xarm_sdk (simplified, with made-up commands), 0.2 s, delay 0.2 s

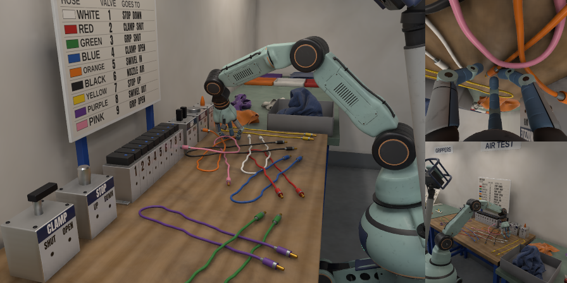R 537 -222 20, -11 -43 -90, 95 -31 4, 22, tips 0 -34 147, 9 7 146, -11 2 147. Base. Camera 179 1203 461, 28 -91 -30, -96 -29 -1
arm.set_servo_cartesian([537.5, -221.7, 20.0, 177.7, 26.3, 71.0])
arm.set_gripper_position(132)
arm.move_thumb(0.0, -34.3, 146.7)
arm.move_index(9.2, 6.8, 146.3)
arm.move_middle(-11.2, 1.6, 147.5)
base.move(0.0, 0.0, 0.0)

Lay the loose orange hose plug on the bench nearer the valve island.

arm.set_servo_cartesian([541.7, -223.8, 16.5, 178.0, 25.5, 69.2])
arm.set_gripper_position(130)
arm.move_thumb(0.0, -35.0, 146.5)
arm.move_index(10.9, 5.4, 146.4)
arm.move_middle(-11.7, 1.0, 147.1)
base.move(0.2, 0.0, 0.0)
